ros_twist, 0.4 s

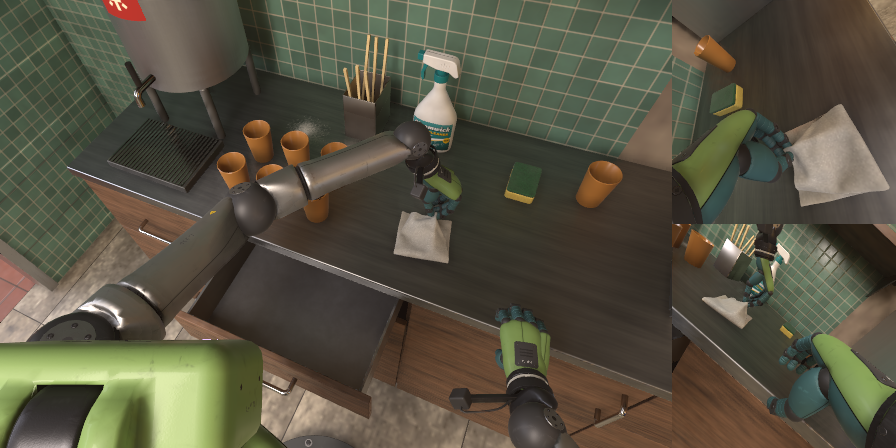R 486 -210 969, 42 17 -89, 82 35 45, 49, tips 15 15 125, 22 79 125, 4 79 126, -13 79 122, -28 82 109. L 689 27 945, -10 17 -98, -49 85 20, 0, tips 17 -45 122, 21 -59 126, 5 -53 124, -13 -51 122, -27 -53 109. Camera 109 -160 1771, 44 36 -82, 55 -83 -7

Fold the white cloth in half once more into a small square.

right_twist: {linear: {x: 0.000, y: 0.000, z: 0.000}, angular: {x: 0.00, y: 0.00, z: 0.00}}
right_gripper: {position: 0.049}
right_thumb: {thumb_x: 0.000, thumb_y: 0.000, thumb_z: 0.000}
right_index: {index_x: 0.000, index_y: 0.000, index_z: 0.000}
right_middle: {middle_x: 0.000, middle_y: 0.000, middle_z: 0.000}
right_ring: {ring_x: 0.000, ring_y: 0.000, ring_z: 0.000}
right_little: {little_x: 0.000, little_y: 0.000, little_z: 0.000}
left_twist: {linear: {x: 0.006, y: -0.002, z: -0.005}, angular: {x: -0.54, y: -0.30, z: 0.02}}
left_gripper: {position: 0.000}
left_thumb: {thumb_x: 0.000, thumb_y: 0.000, thumb_z: 0.000}
left_index: {index_x: 0.000, index_y: 0.000, index_z: 0.000}
left_middle: {middle_x: 0.000, middle_y: 0.000, middle_z: 0.000}
left_ring: {ring_x: 0.000, ring_y: 0.000, ring_z: 0.000}
left_little: {little_x: 0.000, little_y: 0.000, little_z: 0.000}
